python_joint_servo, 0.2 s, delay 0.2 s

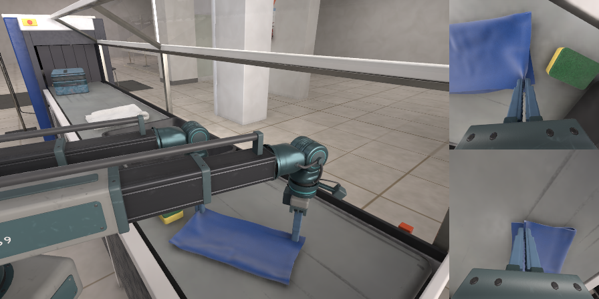R joints 59 123 123 0 -90 -133, 388 -723 42, 0 0 -100, -96 28 0, 3. L joints -56 171 172 0 -90 40, 466 -449 43, 0 -1 -100, 28 96 -1, 4. Torso joints 543. Camera -139 -611 529, 90 13 -42, 13 -99 -1
right.servo_j([1.022, 0.123, 0.123, 0.001, -1.569, -2.313])
right.gripper.move(0.003)
left.servo_j([-0.977, 0.171, 0.172, 0.006, -1.563, 0.693])
left.gripper.move(0.004)
torso.move(0.543)

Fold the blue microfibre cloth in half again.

right.servo_j([1.022, 0.123, 0.123, -0.001, -1.567, -2.313])
right.gripper.move(0.000)
left.servo_j([-0.977, 0.171, 0.172, 0.005, -1.564, 0.693])
left.gripper.move(0.000)
torso.move(0.550)
